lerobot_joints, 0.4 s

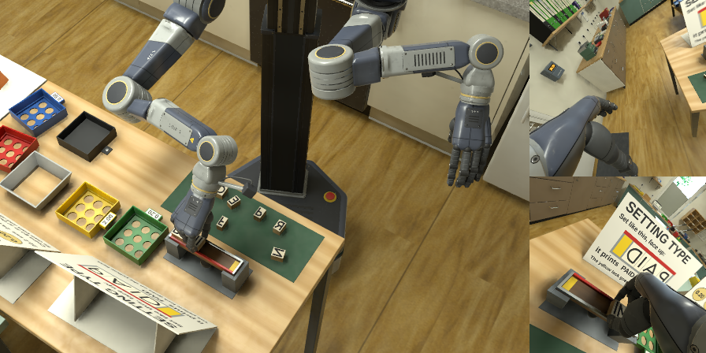R joints 28 62 -79 86 25 -89 76, 578 -139 92, 0 0 -100, 91 -42 0, 14, tips 16 26 124, 16 66 125, 7 45 62, -10 43 56, -22 41 51. L joints -14 105 74 107 -71 -102 -89, 422 398 300, 0 0 -100, -100 0 0, 96, tips 15 12 123, 21 -106 124, 4 -106 125, -13 -107 122, -28 -104 102. Torso joints 631. Base. Camera 1327 100 1408, -59 -7 -81, -13 99 1
{"right_j1.pos": 28.3, "right_j2.pos": 62.3, "right_j3.pos": -78.8, "right_j4.pos": 86.5, "right_j5.pos": 25.1, "right_j6.pos": -89.4, "right_j7.pos": 75.8, "right_grip.pos": 15, "right_thumb_x.pos": 15.5, "right_thumb_y.pos": 26.3, "right_thumb_z.pos": 124.2, "right_index_x.pos": 15.6, "right_index_y.pos": 66.0, "right_index_z.pos": 125.4, "right_middle_x.pos": 6.8, "right_middle_y.pos": 44.9, "right_middle_z.pos": 62.3, "right_ring_x.pos": -10.1, "right_ring_y.pos": 43.2, "right_ring_z.pos": 55.8, "right_little_x.pos": -21.8, "right_little_y.pos": 41.5, "right_little_z.pos": 51.1, "left_j1.pos": -14.1, "left_j2.pos": 104.8, "left_j3.pos": 74.5, "left_j4.pos": 107.0, "left_j5.pos": -71.3, "left_j6.pos": -101.8, "left_j7.pos": -89.2, "left_grip.pos": 100, "left_thumb_x.pos": 15.1, "left_thumb_y.pos": 12.0, "left_thumb_z.pos": 123.1, "left_index_x.pos": 21.1, "left_index_y.pos": -105.7, "left_index_z.pos": 124.2, "left_middle_x.pos": 4.0, "left_middle_y.pos": -106.2, "left_middle_z.pos": 125.3, "left_ring_x.pos": -12.5, "left_ring_y.pos": -106.9, "left_ring_z.pos": 121.5, "left_little_x.pos": -28.1, "left_little_y.pos": -104.4, "left_little_z.pos": 102.2, "t1.pos": 630.6, "forward.pos": 0.0, "left.pos": 0.0, "turn_left.pos": 0.0}

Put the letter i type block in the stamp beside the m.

{"right_j1.pos": 28.4, "right_j2.pos": 62.2, "right_j3.pos": -78.9, "right_j4.pos": 86.6, "right_j5.pos": 25.1, "right_j6.pos": -89.5, "right_j7.pos": 75.8, "right_grip.pos": 18, "right_thumb_x.pos": 15.8, "right_thumb_y.pos": 23.6, "right_thumb_z.pos": 124.1, "right_index_x.pos": 15.6, "right_index_y.pos": 68.2, "right_index_z.pos": 125.4, "right_middle_x.pos": 6.8, "right_middle_y.pos": 44.9, "right_middle_z.pos": 62.2, "right_ring_x.pos": -10.2, "right_ring_y.pos": 43.5, "right_ring_z.pos": 55.5, "right_little_x.pos": -21.3, "right_little_y.pos": 40.9, "right_little_z.pos": 51.8, "left_j1.pos": -14.2, "left_j2.pos": 104.8, "left_j3.pos": 74.5, "left_j4.pos": 107.0, "left_j5.pos": -71.3, "left_j6.pos": -101.8, "left_j7.pos": -89.2, "left_grip.pos": 100, "left_thumb_x.pos": 15.0, "left_thumb_y.pos": 12.0, "left_thumb_z.pos": 123.1, "left_index_x.pos": 21.1, "left_index_y.pos": -105.6, "left_index_z.pos": 124.2, "left_middle_x.pos": 4.0, "left_middle_y.pos": -106.2, "left_middle_z.pos": 125.3, "left_ring_x.pos": -12.6, "left_ring_y.pos": -106.9, "left_ring_z.pos": 121.5, "left_little_x.pos": -28.2, "left_little_y.pos": -104.4, "left_little_z.pos": 102.2, "t1.pos": 630.5, "forward.pos": 0.0, "left.pos": 0.2, "turn_left.pos": 0.0}
